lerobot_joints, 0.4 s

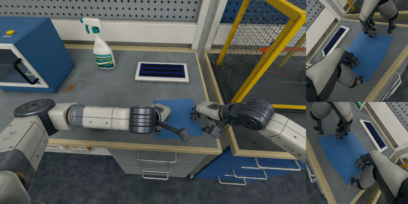R joints 27 63 -39 128 -127 62 -160, 389 -161 868, 0 0 -100, 84 54 -1, 36, tips 15 22 124, 21 73 125, 4 73 125, -12 73 122, -27 75 109. L joints 63 29 -85 126 31 -85 72, 370 -12 871, 0 0 -100, -93 37 0, 36, tips 15 -21 124, 21 -72 125, 4 -72 125, -12 -73 122, -27 -75 109. Torso joints 552. Camera 116 5 1337, 62 4 -78, 6 -100 0
{"right_j1.pos": 26.6, "right_j2.pos": 63.2, "right_j3.pos": -39.3, "right_j4.pos": 127.7, "right_j5.pos": -126.9, "right_j6.pos": 62.1, "right_j7.pos": -159.5, "right_grip.pos": 38, "right_thumb_x.pos": 15.1, "right_thumb_y.pos": 21.5, "right_thumb_z.pos": 124.2, "right_index_x.pos": 21.0, "right_index_y.pos": 72.6, "right_index_z.pos": 125.2, "right_middle_x.pos": 4.1, "right_middle_y.pos": 72.5, "right_middle_z.pos": 125.2, "right_ring_x.pos": -12.4, "right_ring_y.pos": 73.3, "right_ring_z.pos": 121.8, "right_little_x.pos": -27.2, "right_little_y.pos": 74.9, "right_little_z.pos": 109.3, "left_j1.pos": 63.3, "left_j2.pos": 29.2, "left_j3.pos": -85.2, "left_j4.pos": 126.2, "left_j5.pos": 30.8, "left_j6.pos": -85.3, "left_j7.pos": 72.0, "left_grip.pos": 38, "left_thumb_x.pos": 15.1, "left_thumb_y.pos": -20.8, "left_thumb_z.pos": 124.2, "left_index_x.pos": 21.0, "left_index_y.pos": -72.2, "left_index_z.pos": 125.2, "left_middle_x.pos": 4.1, "left_middle_y.pos": -72.4, "left_middle_z.pos": 125.3, "left_ring_x.pos": -12.4, "left_ring_y.pos": -73.4, "left_ring_z.pos": 121.7, "left_little_x.pos": -27.2, "left_little_y.pos": -74.9, "left_little_z.pos": 109.3, "t1.pos": 551.9}

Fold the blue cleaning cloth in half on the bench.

{"right_j1.pos": 26.2, "right_j2.pos": 62.9, "right_j3.pos": -39.7, "right_j4.pos": 127.2, "right_j5.pos": -127.4, "right_j6.pos": 61.5, "right_j7.pos": -159.9, "right_grip.pos": 38, "right_thumb_x.pos": 15.3, "right_thumb_y.pos": 21.4, "right_thumb_z.pos": 124.2, "right_index_x.pos": 21.0, "right_index_y.pos": 72.0, "right_index_z.pos": 125.2, "right_middle_x.pos": 4.1, "right_middle_y.pos": 72.6, "right_middle_z.pos": 125.2, "right_ring_x.pos": -12.5, "right_ring_y.pos": 73.4, "right_ring_z.pos": 121.8, "right_little_x.pos": -27.1, "right_little_y.pos": 74.8, "right_little_z.pos": 109.3, "left_j1.pos": 62.7, "left_j2.pos": 29.2, "left_j3.pos": -85.6, "left_j4.pos": 125.6, "left_j5.pos": 30.0, "left_j6.pos": -84.7, "left_j7.pos": 72.1, "left_grip.pos": 38, "left_thumb_x.pos": 15.1, "left_thumb_y.pos": -21.6, "left_thumb_z.pos": 124.5, "left_index_x.pos": 21.0, "left_index_y.pos": -72.1, "left_index_z.pos": 125.2, "left_middle_x.pos": 4.1, "left_middle_y.pos": -72.6, "left_middle_z.pos": 125.4, "left_ring_x.pos": -12.5, "left_ring_y.pos": -73.8, "left_ring_z.pos": 121.7, "left_little_x.pos": -27.1, "left_little_y.pos": -74.8, "left_little_z.pos": 109.3, "t1.pos": 551.9}
